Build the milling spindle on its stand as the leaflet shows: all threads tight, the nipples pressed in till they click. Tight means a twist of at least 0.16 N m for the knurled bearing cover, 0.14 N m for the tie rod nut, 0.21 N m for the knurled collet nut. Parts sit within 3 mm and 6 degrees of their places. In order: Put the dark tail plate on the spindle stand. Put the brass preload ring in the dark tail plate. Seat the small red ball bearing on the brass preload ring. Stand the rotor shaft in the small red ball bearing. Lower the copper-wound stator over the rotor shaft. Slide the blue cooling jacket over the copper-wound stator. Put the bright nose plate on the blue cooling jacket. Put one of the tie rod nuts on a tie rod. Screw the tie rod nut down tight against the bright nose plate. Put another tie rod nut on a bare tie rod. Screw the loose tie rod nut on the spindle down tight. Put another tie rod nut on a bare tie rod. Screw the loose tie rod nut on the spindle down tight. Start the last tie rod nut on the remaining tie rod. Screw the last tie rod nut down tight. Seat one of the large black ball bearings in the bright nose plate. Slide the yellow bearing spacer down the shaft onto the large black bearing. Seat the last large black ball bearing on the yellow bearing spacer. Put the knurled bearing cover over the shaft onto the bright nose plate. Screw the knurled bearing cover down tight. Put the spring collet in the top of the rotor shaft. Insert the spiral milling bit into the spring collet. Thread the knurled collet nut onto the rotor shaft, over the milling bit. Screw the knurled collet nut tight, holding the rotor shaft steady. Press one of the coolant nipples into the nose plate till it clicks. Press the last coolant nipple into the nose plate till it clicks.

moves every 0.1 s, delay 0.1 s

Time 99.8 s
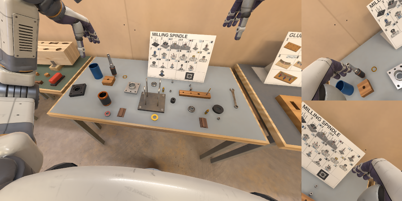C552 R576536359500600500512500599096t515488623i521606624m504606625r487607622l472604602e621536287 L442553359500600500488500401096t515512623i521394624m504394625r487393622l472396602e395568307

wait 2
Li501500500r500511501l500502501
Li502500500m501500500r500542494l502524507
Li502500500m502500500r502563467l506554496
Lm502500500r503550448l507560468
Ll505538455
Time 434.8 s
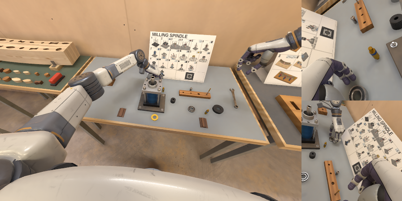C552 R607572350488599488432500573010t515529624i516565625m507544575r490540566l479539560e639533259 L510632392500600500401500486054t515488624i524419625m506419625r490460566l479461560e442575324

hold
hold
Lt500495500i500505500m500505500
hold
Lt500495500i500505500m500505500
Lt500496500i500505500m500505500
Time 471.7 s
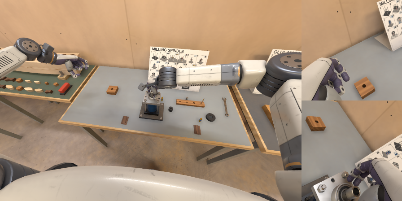C552 R506616352500600501461499592049t515514624i524579625m506579625r490540564l478540558e594547307 L408598374537592488471500404030t516484607i516422608m506457574r490460566l478461559e371553276

R500487500l501500501e500488499
R500479500
R500475500
R500478500
R500486500
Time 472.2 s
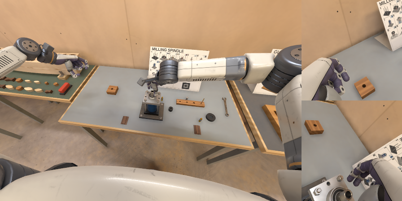C552 R506608352500600501461499592049t515514624i524579625m506579625r490540566l479539560e595541307 L408597374537592488471500404030t516484607i516422608m506457574r490460566l478461559e371553276

R500494500
R500498500
hold
hold
R507499499500498500500t500490500i500510500m500510500
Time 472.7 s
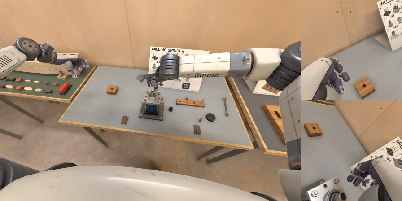C552 R506605352500600501461499592049t515514624i524579625m506579625r490540566l479539560e595539306 L408597374537592488471500404030t516484607i516422608m506457574r490460566l478461559e371553276

R517498498500495500500
R530500496500492500500
R541504494500489500500e539500477
R549510493500486500500e544503471
R552514492500485500500e544506467
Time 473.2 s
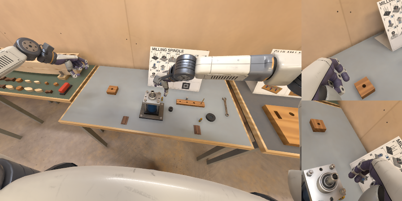C552 R520605350500600501449499586069t515505624i524589625m506589625r490540566l479539560e606540300 L408598374537592488471500404030t516484607i516422608m506457574r490460566l478461559e371553276

R552518492499485500500e540508466
R552520492499485500500e535509466
R551520493500485500500e532510466
R551521493500485500500e527513468
R552523493500484500500e523516469
